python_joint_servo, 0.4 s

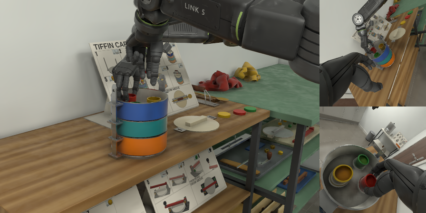R joints 68 7 -62 47 81 -64 -43, 639 15 146, 0 0 -100, 32 95 0, 33, tips 12 16 104, 20 61 105, 4 62 105, -9 36 47, -19 35 42. L joints 66 59 -57 98 96 -70 -28, 531 233 254, 0 0 -100, -48 88 0, 46, tips 13 -10 105, 20 -69 105, 6 -69 105, -8 -34 56, -18 -33 50. Torso joints 791. Base. Camera 366 941 414, 19 -94 -29, -98 -21 3
right.servo_j([1.186, 0.128, -1.074, 0.828, 1.417, -1.111, -0.751])
right.gripper.move(0.033)
right.move_thumb(0.012, 0.016, 0.104)
right.move_index(0.020, 0.061, 0.105)
right.move_middle(0.004, 0.062, 0.105)
right.move_ring(-0.009, 0.036, 0.047)
right.move_little(-0.019, 0.035, 0.042)
left.servo_j([1.152, 1.025, -1.002, 1.710, 1.673, -1.224, -0.487])
left.gripper.move(0.046)
left.move_thumb(0.013, -0.010, 0.105)
left.move_index(0.020, -0.069, 0.105)
left.move_middle(0.006, -0.069, 0.105)
left.move_ring(-0.008, -0.034, 0.056)
left.move_little(-0.018, -0.033, 0.050)
torso.move(0.791)
base.move(0.000, 0.000, 0.000)

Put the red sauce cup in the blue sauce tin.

right.servo_j([1.179, 0.132, -1.075, 0.835, 1.416, -1.107, -0.751])
right.gripper.move(0.018)
right.move_thumb(0.013, 0.031, 0.101)
right.move_index(0.020, 0.054, 0.103)
right.move_middle(0.004, 0.055, 0.103)
right.move_little(-0.018, 0.035, 0.042)
left.move_little(-0.017, -0.033, 0.050)
